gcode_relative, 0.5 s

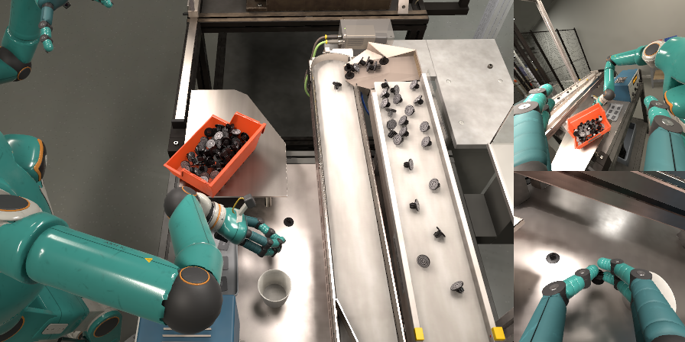R 448 -453 65, 53 -62 -58, -52 -78 35, 1, tips 0 -10 146, 12 5 146, -12 11 147. L 386 55 416, -16 -98 -7, -92 18 -36, 126, tips 0 75 145, 12 -74 147, -12 -74 147. Camera 100 -783 1016, 39 43 -82, 72 -70 -2

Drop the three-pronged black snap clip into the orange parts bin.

T1 G91 G1 X0.4 Y1.3 Z7.1 A-0.1 B-0.1 C0.7 S0.0
